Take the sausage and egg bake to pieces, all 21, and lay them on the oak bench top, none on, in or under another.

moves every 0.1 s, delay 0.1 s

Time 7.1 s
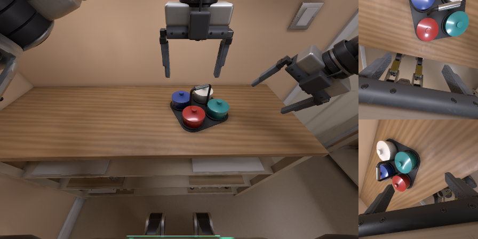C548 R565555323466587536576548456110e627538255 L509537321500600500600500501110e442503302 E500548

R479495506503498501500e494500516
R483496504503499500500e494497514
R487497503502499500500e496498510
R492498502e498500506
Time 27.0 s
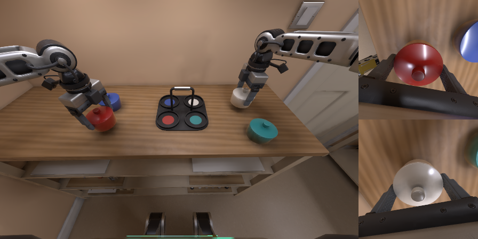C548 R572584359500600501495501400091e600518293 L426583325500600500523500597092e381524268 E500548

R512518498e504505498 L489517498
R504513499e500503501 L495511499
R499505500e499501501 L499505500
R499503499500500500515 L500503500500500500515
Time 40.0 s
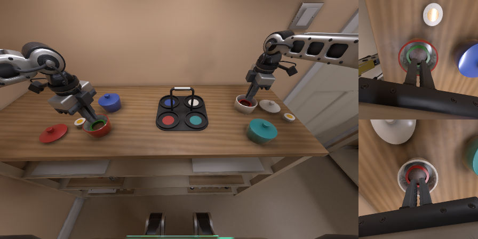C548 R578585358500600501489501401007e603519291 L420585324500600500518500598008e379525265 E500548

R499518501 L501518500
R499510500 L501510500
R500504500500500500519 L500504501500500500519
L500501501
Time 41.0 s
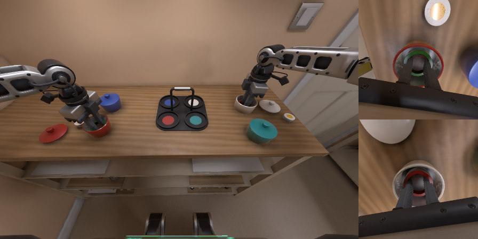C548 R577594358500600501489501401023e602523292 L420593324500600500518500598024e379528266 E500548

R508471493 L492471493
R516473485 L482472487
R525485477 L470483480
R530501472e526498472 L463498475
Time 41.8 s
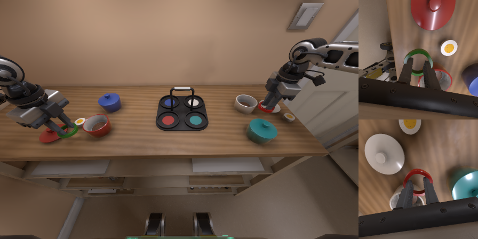C548 R593587344500600501489501401023e617519276 L402586311500600500518500598024e372528245 E500548

R501524498 L498524499
R500515500 L500515500
R499507500 L500508501
hold
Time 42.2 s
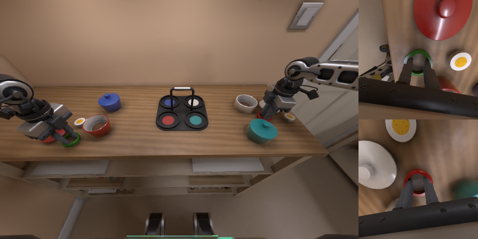C548 R595598342500600501489501401023e617523276 L400596310500600500518500598024e372530244 E500548

L500501501
R500503500500500500490 L501500501500500500490
R500503500500500500490 L500500501500500500490
L500499500500500500490
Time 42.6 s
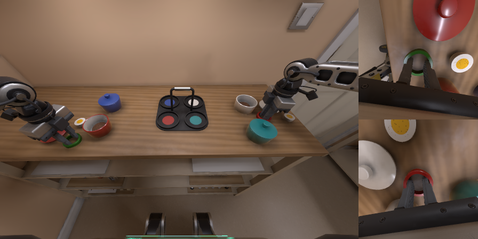C548 R595598342500600501489501401013e617523276 L400597310500600500518500598022e372530245 E500548

hold
hold
hold
R500487501500500500503 L499488501
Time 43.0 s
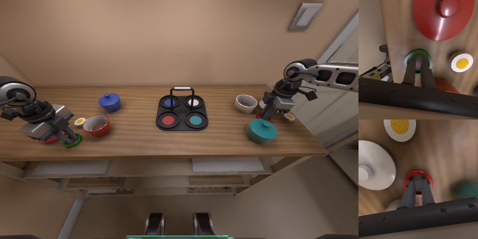C548 R595598342500600501489501401013e617523276 L400597310500600500518500598012e372530244 E500548

R499472502500500501500 L500475502500500499500
R495462504500500503495 L504467504499500496503
R490462506501500508500 L509468507498500491500
R484474512502500519500 L518480510496500480496
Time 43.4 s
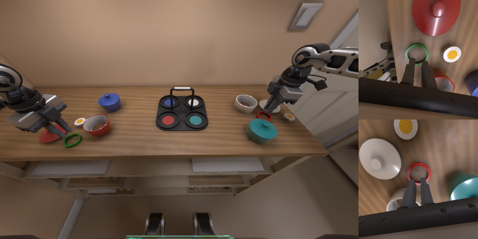C548 R593586343496600501489501401011e618521275 L401586311504600499518500598015e372529244 E500548

R480489516503500529540 L525493512494500471540
R478497518504500534540e499513503 L529499515493500467540e504500518
R478499518505500534540 L530500516494500467540e505501521
R478499519505500533540 L528498515494500467540e507504522
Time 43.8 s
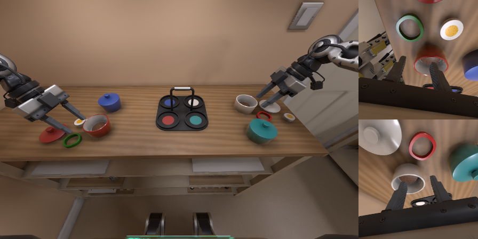C548 R584581350454589505489500401051e618523275 L412582317546588491518500598062e373528250 E500548

R480500518504500532540 L524498514494500469540
R484502515503501526523 L519498512496499476516
R489503511502501518500 L514498508497499483500
R494501505502500509500 L507498504499500491500
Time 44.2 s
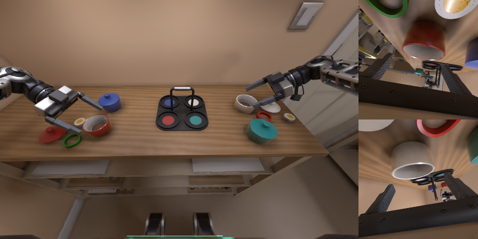C548 R577581357422562510488500401106e614533280 L421581323577562486518500598107e376531259 E500548

R498501501501500503500 L502500501500500497500
hold
hold
R501508501 L500509499499500500500
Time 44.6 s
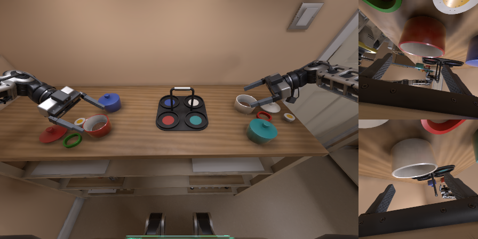C548 R576582358419557510488501401106e613536282 L423581323581557486518499598107e377532261 E500548

R501516501 L500517498
R501520501 L500521499
R500520500 L500521500
R499516500 L500517500
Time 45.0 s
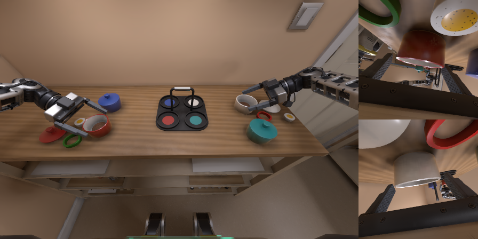C548 R576588358419557510488501401106e611539283 L423588323581557485518500598107e378534262 E500548

R499511500 L500511500
R499506500 L500506501
R500503500 L500503501
hold
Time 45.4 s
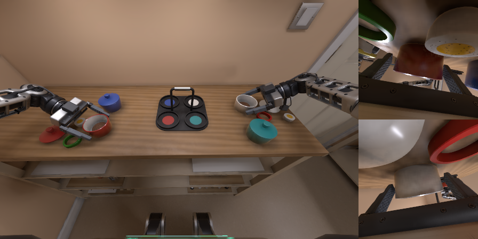C548 R576593358419557510488501401106e610541284 L423593323581557485518500598107e378536264 E500548

hold
R500500500499500500460 L500500500500500500460
R500500500499500500460 L500500500500500500460
R500500500500500500460 L500500500500500500460
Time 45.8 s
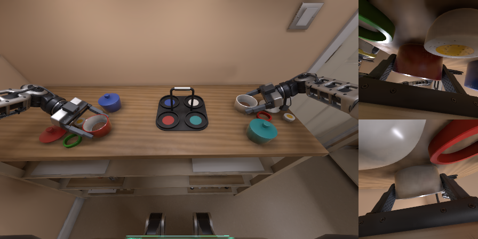C548 R576593358419557510488500401090e609541284 L423593323581557485518500598091e378536264 E500548

R500500500500500500490 L500500500500500500490
R500500500500500500490 L500500500500500500490
R500500500500500500490 L500500500500500500490
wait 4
R499494500499500494500 L501494500502500506500
R498489501498500486500 L503488500503500514500
R494487501498500478500 L506486499504501522500
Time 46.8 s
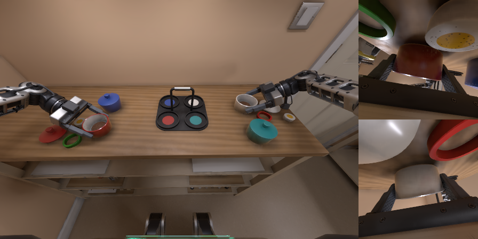C548 R576592358421560510488500401090e610540284 L423592323578560486518500598091e378535263 E500548

R492489501497500471500 L506487499505501528500
R492491501496500468500e498480503 L506489499506500531500e499481498
R492493500496500467500e483467516 L505492499507500532500e501482506
R493496501495500467500e474460521 L505495499507500533500
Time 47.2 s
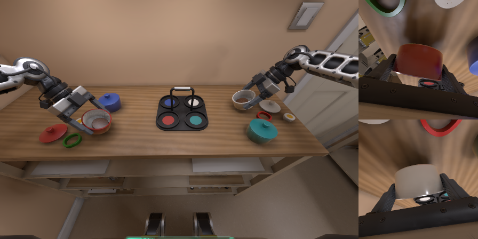C548 R572587359457590506488501401090e611529285 L426586323542590492519500598091e377528260 E500548

R494495502496500467500 L505496499506500532500
R494500500496500467500 L505498499506500532500
R494501500496500467500 L505502499507500533500
R494502501496500468500 L505504499507499532500
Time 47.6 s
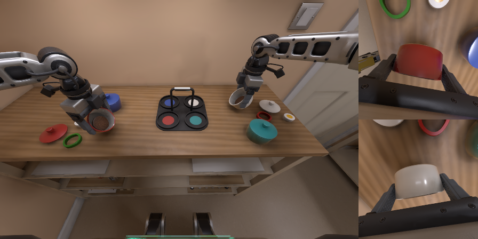C548 R569587359507600500489500401090e597515294 L428586322493600501519500598091e381522268 E500548

R494503501496500470500e455505522 L505505499506499529500
R494504501497500474500 L505505499505500525500
R494502501498500479500 L505503499504500521500e531494529
R493499501498500481500 L506500498504500519500e533495527
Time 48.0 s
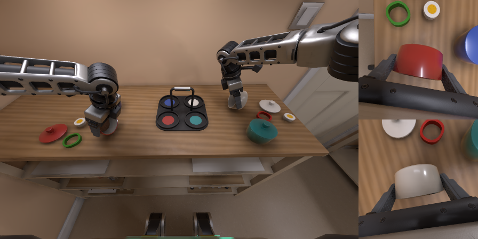C548 R567588359548588495489500401090e578516303 L430588322453588509519500598091e393518284 E500548

R493498500497500481500 L506498498504500519500
R494498501497500483500 L506498498503500517500
R495498501498500486500 L505497498502500514500e526499516
R497498500499499492500 L503497499501500508500e517496509
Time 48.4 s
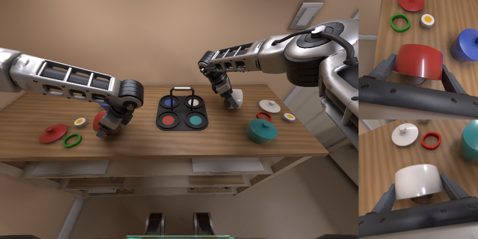C548 R564588360569572492489500401090e562520307 L433587321431572513519500598091e406518294 E500548

R499498500500499497500
hold
L500500499500500500500
hold
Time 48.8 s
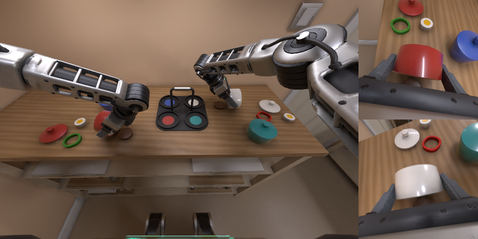C548 R563587360573568492489500401090e558522307 L433587321428568514519500598091e410517297 E500548

R501499499500500501500 L499499500500500499500
R508495499501500507500 L492495502498500493500
R514490499502501514500 L486490504497500486500
R514492498503501522500 L487491502496500478500
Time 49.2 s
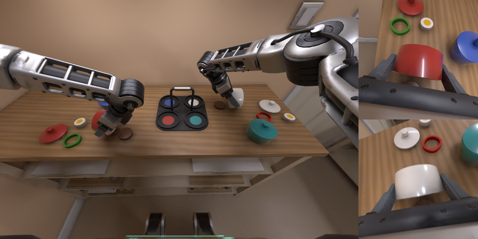C548 R566586360568573493489500401090e562520307 L431586322434574512519500598091e407516294 E500548

R509497498503500528500 L492496501495500473500
R505499499504500531500 L495500501494500470500
R504500500504500532500 L495500501494500469500
R504501500504500532500 L495500501494500469500
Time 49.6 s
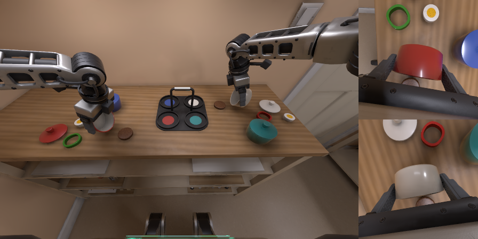C548 R569584359531595497489501401090e584514301 L427584322470595505519500598091e389516279 E500548

R504501500504500531500 L496500501494500470500
R504501499504500531500 L497501500494500470500
R504501499503500531500 L496502500494500469500
R504503499503500532500 L495504500494500469500
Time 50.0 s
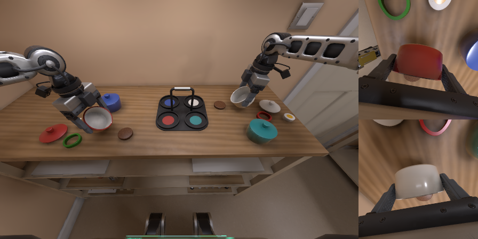C548 R571585359483598503489501401090e602519291 L425585323517599497519500598091e379522265 E500548

R504505500504500532500 L495506500494500469500
R505508500504500531500 L496507501494500469500
R506509500504500530500 L495508501494500470500e501511503
R505509500504500527500 L496509502495500473500e504510508
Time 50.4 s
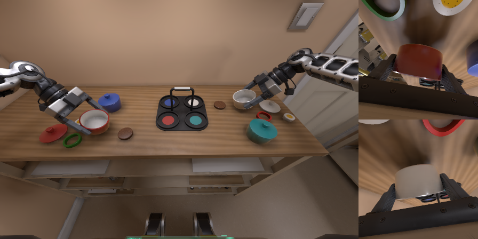C548 R573588359439579507489500401090e611531284 L423587323560579488518500598091e376529260 E500548

R504509499503500522500 L498509502496500478500
R502510499502500514500 L500510501498500486500
R500509500501500507500 L500510500499500494500
R499506499 L500506499499500498500
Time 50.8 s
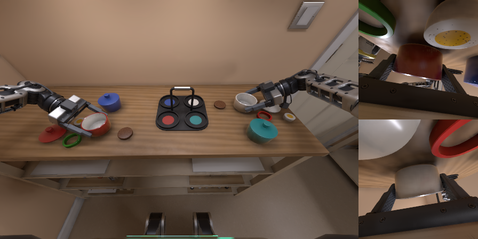C548 R575592359419558510488501401090e610541284 L422592323580558486518500598091e378533264 E500548

R500504499500500500516 L500502500500500499516
hold
R500502500499500500500 L501501500
hold
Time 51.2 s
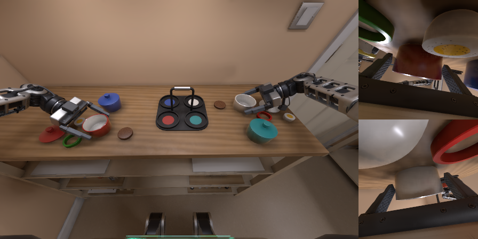C548 R575593359419557510488501401106e609543284 L422593324581557485518499598107e379534265 E500548

hold
hold
R500487500e503490500 L500487500
R500474501 L500474500
R500461499 L500462501
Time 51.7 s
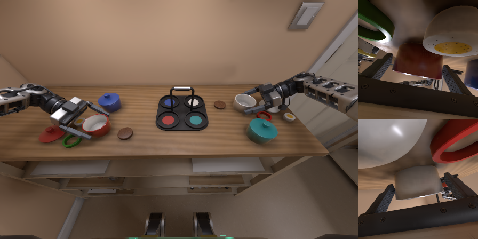C548 R575591359419557510488500401106e609541284 L423591323581557485518500598107e378534264 E500548

R499455495500500499500 L501458504500500502500
R499463485500498492500 L501468513500497510500
R500478473500496483460 L500482523500493518460
R501493464500494476460 L500494531500491525460
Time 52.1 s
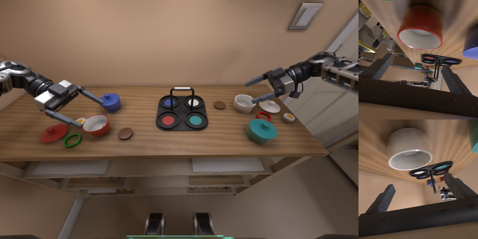C548 R574575356422562509489501401106e615532279 L423576326577563487516501599107e377529262 E500548

R502503459500493471460 L499501536500489529460
R502507456500492469480 L498505538500488531475
R503507454499492469500 L497506539500489531500e526479534
R503506455499492469500 L495506538500489530500e531479535
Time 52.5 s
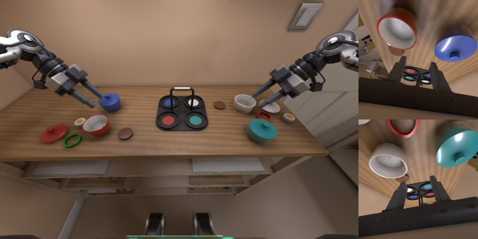C548 R575574339453588504500504400046e623525268 L422575341546589496499505600047e383522273 E500548

R503504460499493471500e502488493 L494504535501490528500
R503502468499495478500 L496502527501492523500
R503501477499496485500 L498501519500494516500
R502502488499497492500 L499501510500497509500
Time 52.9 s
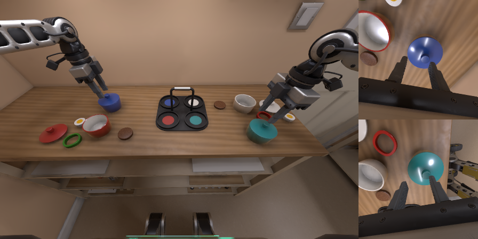C548 R577576321493600501511502401047e624520263 L420576356507600500483501599047e397514287 E500548

R500501497500499497500
L499501500
hold
R500500500
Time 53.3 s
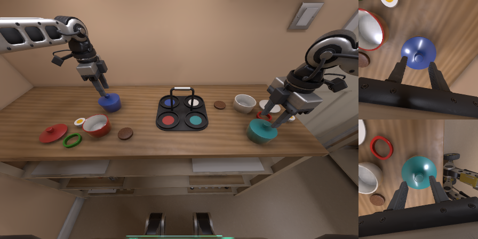C548 R577576318500600501513501401047e624520263 L420576359500600500480500598047e400514289 E500548

hold
hold
L500501499
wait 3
R501509499 L500509501
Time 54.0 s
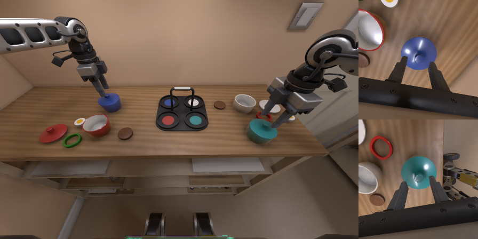C548 R577576318500600501513501401047e624520263 L420577358500600500480500598047e400514289 E500548

R501517499 L500517501
R501517500 L500517501
R500513500 L500511500
R499507499 L500506500
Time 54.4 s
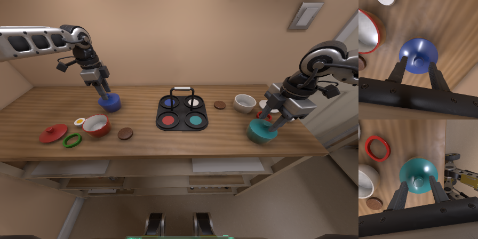C548 R577582318500600501513501401047e625522263 L420582359500600500480500598047e400516290 E500548

R499503499 L500502500
L500501500
hold
hold
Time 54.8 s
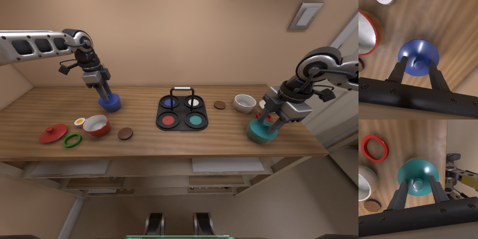C548 R577584318500600501513501401047e625522263 L420584359500600500480500598047e400517290 E500548

R500500500499500500466 L500500500500500500467
hold
hold
hold
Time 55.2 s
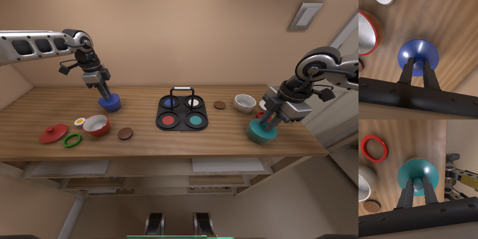C548 R577584318500600500513500401021e624522264 L420584359500600500480500598021e400517290 E500548

hold
hold
L500500500500500500490
hold
L500499500
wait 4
R501491501 L498487500
R504483502 L493477499
R515482502 L477482494
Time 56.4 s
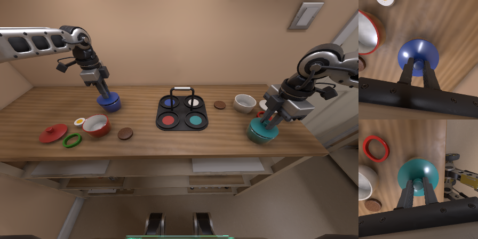C548 R578581318500600500513500401021e624522263 L419580359500600500480500598021e400516290 E500548

R527487502 L460494489
R535495502 L451500487
R539501502 L448502486
R541504501 L447504486
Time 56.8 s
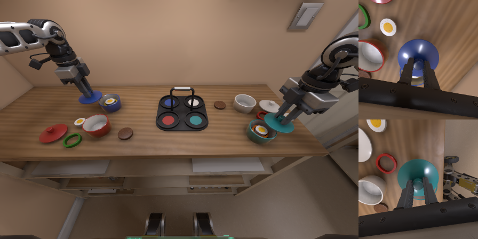C548 R590577319500600500513500401021e627522258 L401577354500600500480500598021e393516283 E500548

R539506502 L448507486
R532517501 L452511486e489504487
R522528500 L459516487
R512531499 L475524491
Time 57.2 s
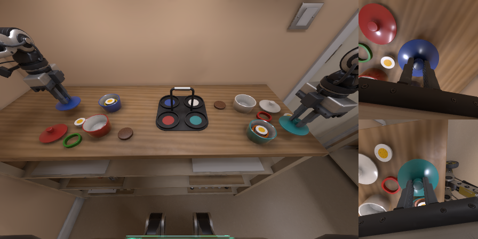C548 R605583320500600500513500401021e629525252 L379581347500600500480500598021e387518276 E500548

R504527499 L490531495
R500519500 L497526498
R500511500 L499516499
R500506500 L500507500
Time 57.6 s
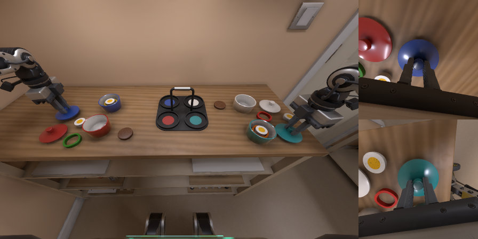C548 R607593320500600500513500401021e629527251 L375592345500600500480500598021e385523275 E500548

R500503500500500500521 L500502500500500500521
hold
hold
hold
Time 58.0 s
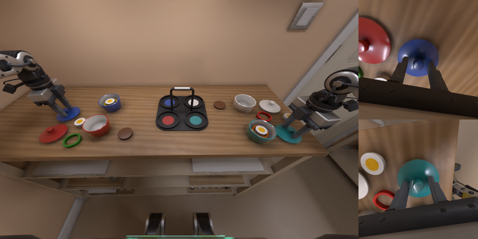C548 R607594320500600500513500401042e629528252 L374594345500600500480500598042e385524275 E500548

R499500500
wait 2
R500492499 L500488500
R499482499 L503476501
R494475499 L516472505
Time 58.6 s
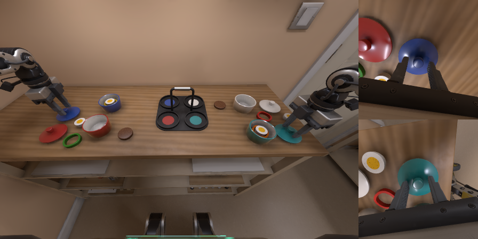C548 R607593319500600500513500401042e629527251 L374592345500600500480500598042e385523275 E500548

R487473499 L530477510500500500511
R475482499e498492506 L542488514
R465492499500500500511e497492510 L548498515
R461498498e496495514 L548502515
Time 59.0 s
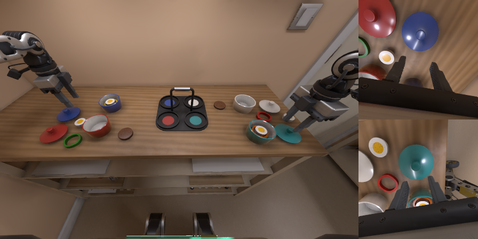C548 R599583319500600500513500401044e629526252 L389583350499600500480500598053e387519277 E500548

R463500497e495496515 L546502514
R466501498e495495515 L546501513
R469501500e494495516 L544502511
R476501500 L535502509
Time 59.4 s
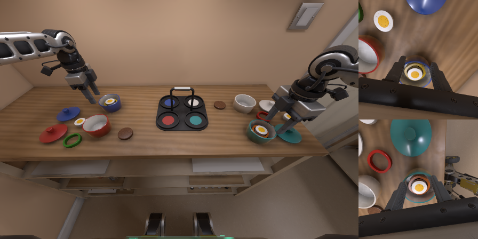C548 R583583318500600500513500401053e626523259 L410583356499600500480500598053e394518285 E500548

R484501499 L525502507
R492501499 L513501504
hold
hold
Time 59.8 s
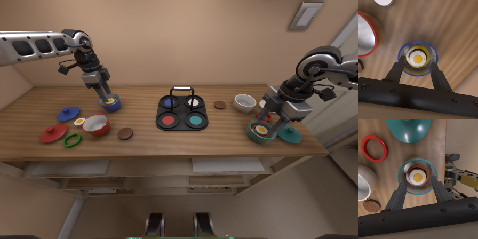C548 R577583318500600500513500401053e624522263 L419584359499600500480500598053e400518290 E500548

R500500500
R500501500 L500501500
R500509501 L500508500
R500517501 L500516500
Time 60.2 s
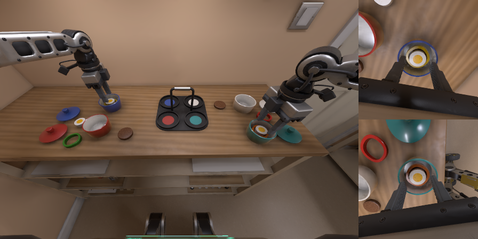C548 R577584318500600500513500401053e624522263 L419584359500600500480500598053e400518290 E500548

R501517501 L501516501
R501513500 L501512501e503502503
R501508500 L501507500
R501505500
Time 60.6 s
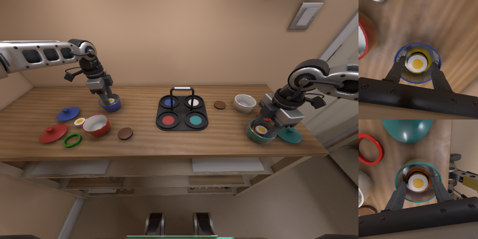C548 R577591318500600500513500401053e624524264 L419591359499600500480500598053e400520291 E500548

hold
hold
R500500500500500500483 L500500500500500500483
hold
hold
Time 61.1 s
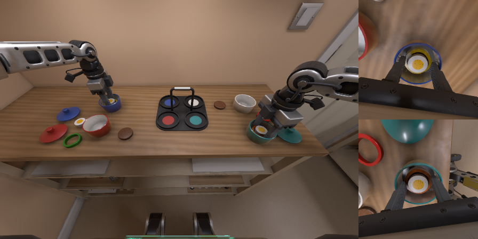C548 R577591318500600500513500401053e624524264 L419591359500600500480500598049e401520291 E500548

hold
hold
R500501500500500500496 L500500500500500500496
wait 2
R500489500 L500492501
R498478499 L500484501
R488473498 L498476499
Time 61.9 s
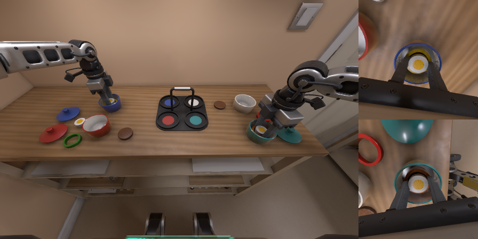C548 R577589318500600500513500401040e624524264 L419590359499600500480500598040e401520291 E500548

R475475497 L494474497
R463485496500500500500 L484481494
R454497495e483490528 L474490490
R451503494e479490531 L468497487
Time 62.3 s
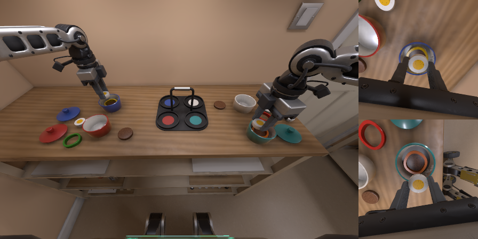C548 R567580317500600501513501401040e621520269 L416580358499600501480499598040e398516288 E500548

R452503494e477493531 L467501487
R452503493e472493532 L469508489
R451504492 L474516491
R454511493 L483525493
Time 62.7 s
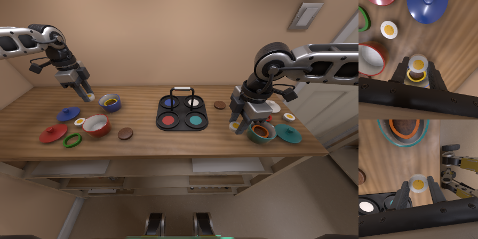C548 R546581314500600500513500401040e610516283 L402580352500600500480500598040e391517281 E500548

R460518494 L492528495
R476524496 L497524498
R491527499 L499517501
R499522501 L501512501
